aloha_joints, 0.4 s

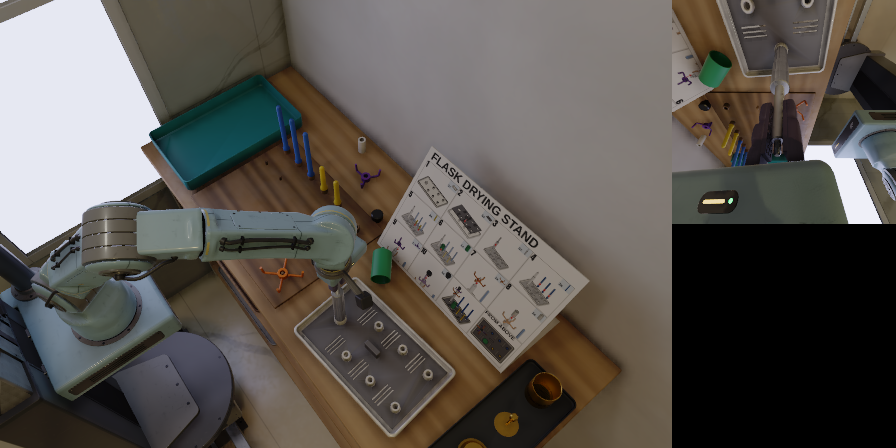R joints 63 37 36 87 -43 76 -147, 480 -351 208, 0 2 -100, -97 -23 0, 11. Torso joints 513. Base. Camera 246 -743 1145, 29 45 -84, 80 -60 -5
[1.095, 0.638, 0.628, 1.523, -0.755, 1.321, -2.561, 0.15, 0.513, 0.000, 0.000, 0.000]

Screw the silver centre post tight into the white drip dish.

[0.989, 0.597, 0.457, 1.532, -0.623, 1.278, -1.787, 0.00, 0.512, 0.000, 0.000, 0.000]
